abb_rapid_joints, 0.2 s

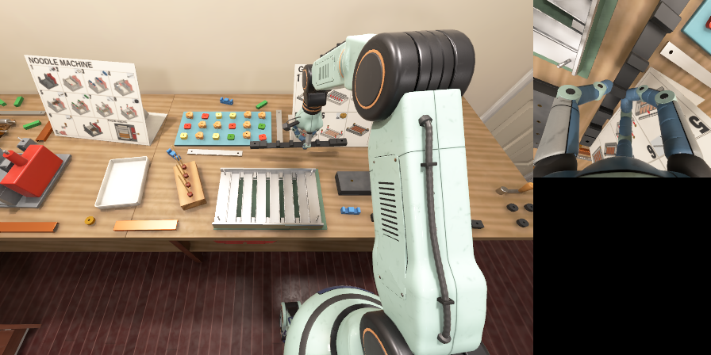R joints -7 44 81 -1 51 8, 585 72 86, 0 0 -100, 100 -1 0, 15, tips 0 -23 145, 5 11 140, -5 11 140. Torso joints 321. Base. Head 0 57. Camera 39 209 696, 54 0 -84, 0 -100 0
MoveAbsJ [-7.0,44.3,81.1,-0.5,50.9,7.8], vmax, fine, tool0;
g_MoveTo 15.3;
Set_thumb [0.0,-22.8,144.8];
Set_index [5.4,10.8,140.4];
Set_middle [-5.0,11.0,139.9];
Set_torso [321.2];
Set_base [0.0,0.0,0.0];
Set_head [0.1,57.4];

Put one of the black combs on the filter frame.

MoveAbsJ [-10.3,40.1,87.1,0.6,49.5,10.4], vmax, fine, tool0;
Set_thumb [0.0,10.1,124.9];
Set_index [-16.5,-9.3,118.2];
Set_middle [15.9,-9.2,118.8];
Set_base [-0.1,0.2,0.0];
